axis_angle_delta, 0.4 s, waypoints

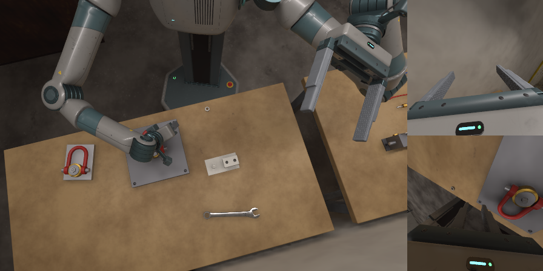R 454 -49 972, -51 15 -85, 47 -78 -42, 39. L 533 343 1518, 97 -23 -7, -19 -90 40, 128. Camera 694 118 1976, -22 -3 -98, -13 99 0

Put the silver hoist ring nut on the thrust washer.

right position: -3.7 3.7 -0.1; rotation: 0.19 -0.30 0.93 28.4
left position: 0.0 0.0 0.0; rotation: 0.59 -0.81 0.00 0.1
